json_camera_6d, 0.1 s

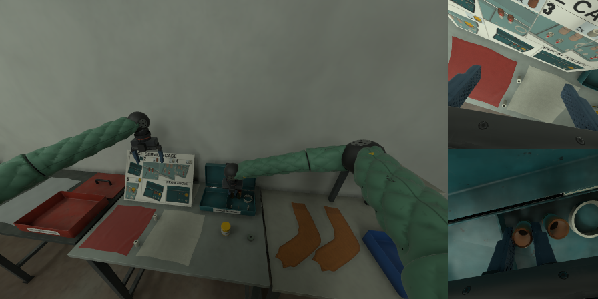R 50 259 901, 4 71 70, 99 6 -12, 24. L -384 56 774, 0 87 49, 100 -2 4, 110. Camera 718, 0 -87 -49
{"right": {"position": [0.050, 0.259, 0.901], "rotation": [0.129, -0.699, 0.704, 0.991, 0.063, -0.118], "gripper": 0.024}, "left": {"position": [-0.384, 0.056, 0.774], "rotation": [-0.045, -0.492, 0.870, 0.999, -0.020, 0.040], "gripper": 0.110}}

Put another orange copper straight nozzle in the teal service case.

{"right": {"position": [0.049, 0.260, 0.901], "rotation": [0.129, -0.699, 0.703, 0.991, 0.063, -0.118], "gripper": 0.039}, "left": {"position": [-0.384, 0.056, 0.774], "rotation": [-0.045, -0.491, 0.870, 0.999, -0.020, 0.040], "gripper": 0.110}}
